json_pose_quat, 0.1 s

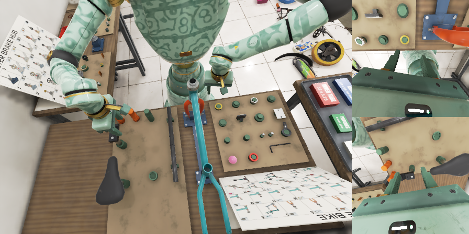R 494 -288 273, 0 0 -100, 100 1 0, 54. L 330 113 142, -1 0 -100, -24 -97 0, 54. Base. Camera 746 -36 787, -44 -7 -90, 10 99 -13
{"right": {"position": [0.494, -0.288, 0.273], "rotation": [0.001, -0.705, -0.709, 0.000], "gripper": 0.054}, "left": {"position": [0.330, 0.113, 0.142], "rotation": [0.000, -0.992, 0.123, 0.006], "gripper": 0.054}, "base": [0.000, 0.000, 0.000]}

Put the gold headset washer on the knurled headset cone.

{"left": {"position": [0.337, 0.132, 0.092], "rotation": [-0.002, -0.992, 0.127, 0.000]}}
